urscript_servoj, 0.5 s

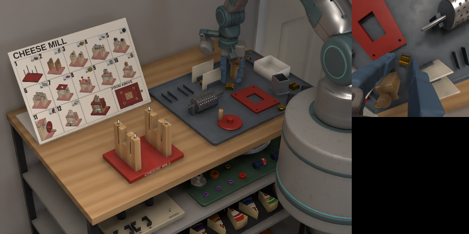R joints 7 58 95 0 26 37, 599 -67 48, 0 0 -100, 69 73 0, 34. Torso joints 369. Base. Camera -759 1073 1165, 67 -46 -59, -56 -83 1
servoj([0.1176, 1.0131, 1.6629, 0.0001, 0.4613, 0.6371])
rq_move(157)
set_torso([0.369])
set_base([0.000, 0.000, 0.0000])

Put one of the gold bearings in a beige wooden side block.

servoj([0.1176, 1.0378, 1.6536, 0.0000, 0.4453, 0.6371])
set_base([0.000, 0.000, -0.0001])
